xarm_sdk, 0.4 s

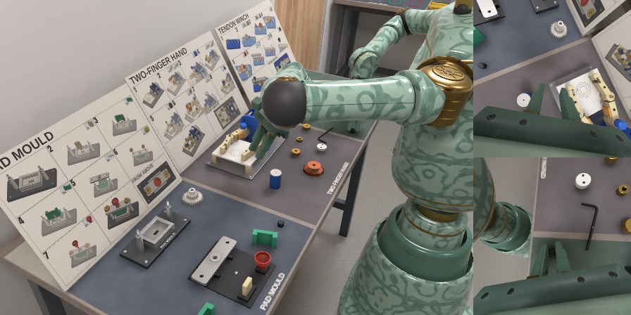R 305 -106 821, -13 48 -87, 97 26 0, 15. L 472 257 894, 27 36 -89, 81 -59 0, 30. Base. Camera 67 1092 1539, 40 -71 -58, -87 -49 0
right.set_servo_cartesian([305.2, -106.4, 821.4, 179.7, -29.9, 105.3])
right.set_gripper_position(112)
left.set_servo_cartesian([471.6, 257.2, 894.4, 179.9, -26.7, 54.0])
left.set_gripper_position(232)
base.move(0.0, 0.0, 0.0)

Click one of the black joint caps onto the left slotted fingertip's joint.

right.set_servo_cartesian([335.8, -61.6, 857.2, 180.2, -29.7, 98.6])
right.set_gripper_position(0)
left.set_servo_cartesian([477.6, 283.0, 890.5, 179.9, -27.2, 41.8])
base.move(0.0, -0.1, 0.0)
